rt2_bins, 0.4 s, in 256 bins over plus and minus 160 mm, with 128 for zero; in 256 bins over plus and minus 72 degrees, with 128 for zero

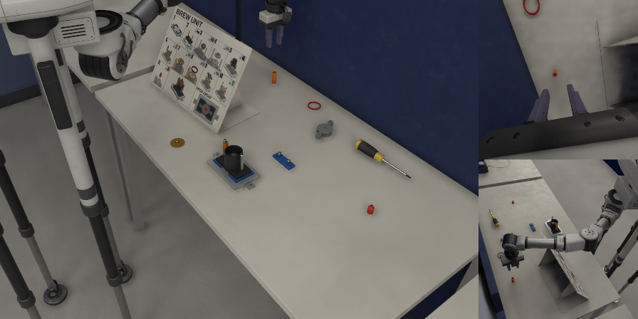R 841 248 173, 0 0 -100, -96 -28 1, 34. Base. Camera 206 -1181 988, 25 71 -66, 94 -33 0

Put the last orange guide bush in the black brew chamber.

0 135 130 111 128 128 128 175 128 128 128
